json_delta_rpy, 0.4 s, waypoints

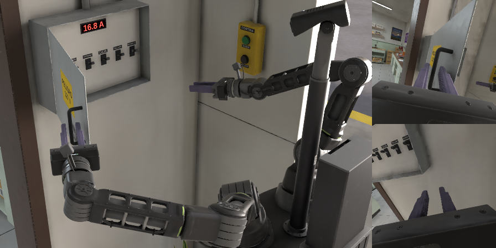R 543 -103 1197, 93 33 -18, 32 -95 -4, 28. L 330 575 1349, 86 -49 17, -50 -87 0, 24. Camera -681 1180 1974, 62 -63 -47, -70 -71 2

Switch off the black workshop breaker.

{"right": {"position": {"x": 9.1, "y": 42.1, "z": 37.9}, "rotation": {"roll": -1.1, "pitch": 2.2, "yaw": -2.1}, "grip": 0.01}, "left": {"position": {"x": -27.5, "y": 17.4, "z": -3.4}, "rotation": {"roll": 0.1, "pitch": -0.2, "yaw": 4.0}, "grip": 0.50}}
